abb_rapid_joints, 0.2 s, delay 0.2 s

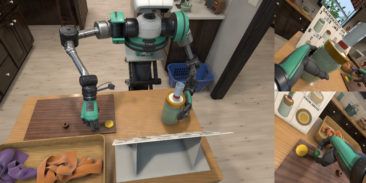R joints 113 65 -113 91 -105 49 -143, 608 -352 53, 0 0 -100, 100 -3 0, 32, tips 15 23 124, 23 70 126, 6 70 125, -10 40 66, -22 39 60. L joints 23 29 -23 109 46 -29 71, 583 49 90, 28 -94 -20, -96 -28 -1, 93, tips 15 9 124, 21 -100 126, 4 -99 126, -13 -98 123, -28 -94 107. Torso joints 234. Base. Camera 1069 -250 760, -67 14 -73, 15 99 5
T_ROB_R: MoveAbsJ [112.6,64.7,-112.8,91.4,-105.0,48.5,-143.5], vmax, fine, tool0;
T_ROB_R: g_MoveTo 32.1;
T_ROB_R: Set_thumb [15.3,23.0,124.2];
T_ROB_R: Set_index [23.2,69.8,125.5];
T_ROB_R: Set_middle [6.1,70.5,125.4];
T_ROB_R: Set_ring [-9.8,40.1,66.2];
T_ROB_R: Set_little [-21.6,39.3,60.0];
T_ROB_L: MoveAbsJ [23.3,28.6,-22.8,108.6,46.0,-29.0,71.1], vmax, fine, tool0;
T_ROB_L: g_MoveTo 92.7;
T_ROB_L: Set_thumb [14.7,8.5,123.9];
T_ROB_L: Set_index [20.8,-99.9,125.7];
T_ROB_L: Set_middle [3.7,-98.5,126.3];
T_ROB_L: Set_ring [-12.5,-97.8,122.7];
T_ROB_L: Set_little [-27.9,-94.1,107.4];
Set_torso [234.4];
Set_base [0.0,0.0,0.0];

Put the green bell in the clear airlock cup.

T_ROB_R: MoveAbsJ [111.8,64.6,-113.0,91.3,-105.8,47.6,-142.9], vmax, fine, tool0;
T_ROB_R: g_MoveTo 20.0;
T_ROB_R: Set_thumb [15.4,29.2,124.3];
T_ROB_R: Set_index [23.2,62.4,125.6];
T_ROB_R: Set_middle [6.1,63.1,125.5];
T_ROB_R: Set_ring [-9.8,40.2,66.7];
T_ROB_R: Set_little [-21.4,39.3,60.1];
T_ROB_L: MoveAbsJ [23.4,28.5,-22.8,108.5,46.0,-29.2,71.2], vmax, fine, tool0;
T_ROB_L: g_MoveTo 78.0;
T_ROB_L: Set_thumb [14.6,-18.6,126.9];
T_ROB_L: Set_index [21.3,-90.4,127.6];
T_ROB_L: Set_middle [3.3,-82.7,125.4];
T_ROB_L: Set_ring [-12.0,-93.8,122.9];
T_ROB_L: Set_little [-27.9,-94.1,107.6];
Set_base [0.0,0.2,0.0];
